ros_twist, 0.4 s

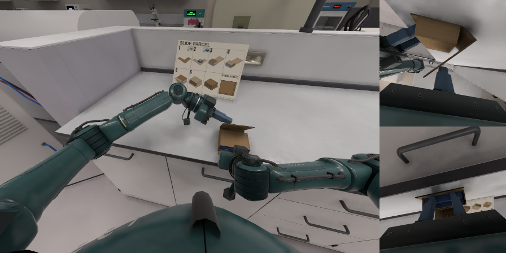R 396 -127 918, 76 -10 -64, 14 99 0, 36. L 482 -105 1001, -16 -91 -39, 98 -17 0, 0. Base. Camera 112 7 1302, 73 6 -68, 8 -100 0

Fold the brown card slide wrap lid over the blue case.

right_twist: {linear: {x: 0.000, y: 0.000, z: 0.000}, angular: {x: 0.00, y: 0.00, z: 0.00}}
right_gripper: {position: 0.036}
left_twist: {linear: {x: -0.024, y: 0.002, z: -0.008}, angular: {x: 0.00, y: 0.00, z: 0.00}}
left_gripper: {position: 0.000}
cmd_vel: {linear: {x: 0.000, y: 0.000}, angular: {z: 0.000}}
